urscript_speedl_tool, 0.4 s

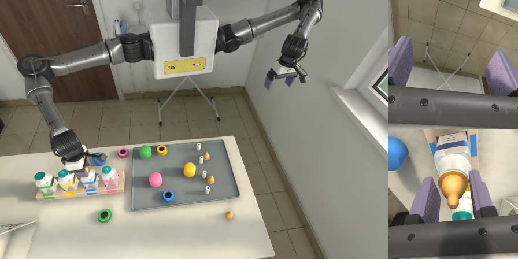R -401 791 454, 0 100 0, 14 0 -99, 40. L 395 571 771, 0 100 0, -96 0 -28, 94. Base. Camera 940, 4 76 65, 100 -5 0

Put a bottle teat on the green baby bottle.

speedl(in_tool([0.000, -0.002, -0.108, 0.00, 0.00, 0.00]), a=5) # right
rq_move(147) # right
speedl(in_tool([0.000, 0.000, 0.000, 0.00, 0.00, 0.00]), a=5) # left
rq_move(0) # left
set_base([0.000, 0.000, 0.000])
